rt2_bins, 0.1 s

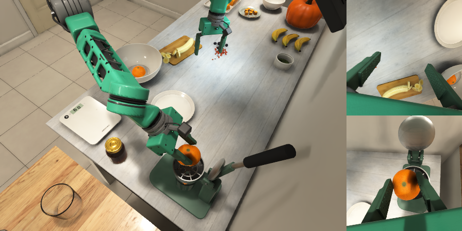R 582 -510 1026, 63 10 -77, 15 -99 -1, 51. L 478 9 973, -1 -10 -100, -79 -61 7, 104. Base. Camera 627 -767 1564, -21 54 -82, 92 39 2

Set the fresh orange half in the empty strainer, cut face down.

0 128 127 127 129 128 126 159 128 128 128 128 128 128 0 128 128 128
